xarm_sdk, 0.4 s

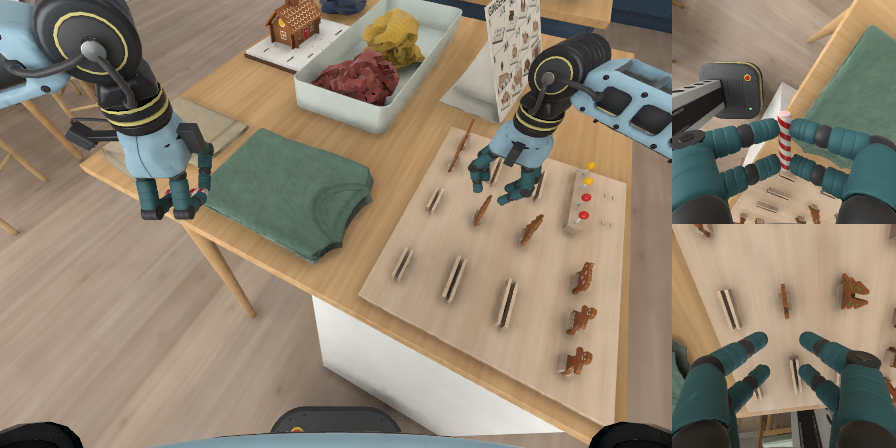R 510 -293 146, -2 0 -100, -62 -79 1, 28, tips 19 -23 131, 19 22 131, -19 23 131, -19 -22 131. L 400 198 242, 0 0 -100, 100 1 0, 5, tips 19 11 109, 19 -11 108, -19 -10 109, -19 12 109. Base. Head 0 55. Camera 126 0 579, 57 0 -82, 0 -100 0
right.set_servo_cartesian([509.9, -292.8, 146.5, 179.6, 0.9, -38.0])
right.set_gripper_position(216)
right.move_thumb(18.7, -22.6, 131.4)
right.move_index(18.6, 22.1, 131.0)
right.move_middle(-18.6, 22.7, 131.0)
right.move_ring(-18.6, -22.4, 131.2)
left.set_servo_cartesian([400.4, 197.9, 241.6, -180.0, 0.2, 90.3])
left.set_gripper_position(41)
left.move_thumb(18.6, 11.1, 108.6)
left.move_index(18.6, -10.6, 108.4)
left.move_middle(-18.6, -9.7, 108.8)
left.move_ring(-18.6, 11.9, 108.7)
base.move(0.0, 0.0, 0.0)
head.move(0.0, 55.1)

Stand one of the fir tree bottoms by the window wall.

right.set_servo_cartesian([534.5, -316.0, 102.9, 180.2, 0.2, -29.7])
right.set_gripper_position(218)
right.move_index(18.6, 22.3, 131.1)
right.move_middle(-18.6, 22.1, 131.5)
right.move_ring(-18.6, -22.7, 131.2)
left.set_servo_cartesian([400.5, 198.0, 241.5, -179.9, 0.3, 90.3])
left.set_gripper_position(0)
left.move_thumb(18.6, 9.0, 107.5)
left.move_index(18.6, -7.1, 106.7)
left.move_middle(-18.6, -6.2, 106.9)
left.move_ring(-18.6, 8.3, 106.8)
base.move(-0.2, -0.1, 0.0)
